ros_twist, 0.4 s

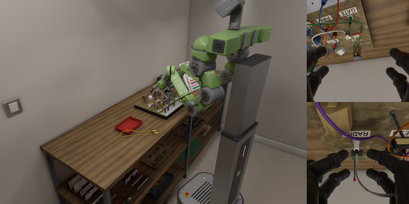R 692 -222 105, 57 10 -82, -18 98 0, 28, tips 18 -22 146, 18 22 147, -18 22 146, -18 -22 147. L 499 120 224, 57 -9 -82, 16 99 0, 99, tips 19 58 147, 18 -58 147, -18 -59 147, -18 58 147. Base. Camera -562 1172 921, 65 -61 -47, -69 -73 0

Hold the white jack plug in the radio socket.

right_twist: {linear: {x: 0.009, y: 0.000, z: -0.017}, angular: {x: 0.00, y: 0.00, z: 0.00}}
right_gripper: {position: 0.024}
right_thumb: {thumb_x: 0.000, thumb_y: 0.004, thumb_z: -0.003}
right_index: {index_x: 0.000, index_y: -0.008, index_z: -0.004}
right_middle: {middle_x: 0.000, middle_y: -0.008, middle_z: -0.002}
right_ring: {ring_x: 0.000, ring_y: 0.008, ring_z: -0.002}
left_twist: {linear: {x: 0.000, y: 0.000, z: 0.000}, angular: {x: 0.00, y: 0.00, z: 0.00}}
left_gripper: {position: 0.100}
left_thumb: {thumb_x: 0.000, thumb_y: 0.000, thumb_z: 0.000}
left_index: {index_x: 0.000, index_y: 0.000, index_z: 0.000}
left_middle: {middle_x: 0.000, middle_y: 0.000, middle_z: 0.000}
left_ring: {ring_x: 0.000, ring_y: 0.000, ring_z: 0.000}
cmd_vel: {linear: {x: 0.000, y: 0.000}, angular: {z: 0.000}}
